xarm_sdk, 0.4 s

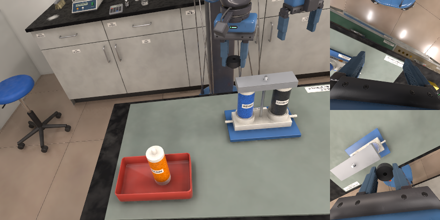R 624 -279 226, 0 -1 -100, -58 -81 1, 38. L 518 -12 196, 0 0 -100, 0 100 0, 94. Camera 1149 -540 594, -74 7 -67, 24 96 -17
right.set_servo_cartesian([624.0, -278.9, 225.7, 179.7, -0.3, -35.8])
right.set_gripper_position(344)
left.set_servo_cartesian([518.5, -12.5, 196.2, 180.0, 0.0, -180.0])
left.set_gripper_position(850)

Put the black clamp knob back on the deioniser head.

right.set_servo_cartesian([661.5, -239.1, 230.8, 179.6, -0.1, -22.1])
right.set_gripper_position(254)
left.set_servo_cartesian([518.4, -12.3, 196.2, 180.0, 0.0, -180.0])
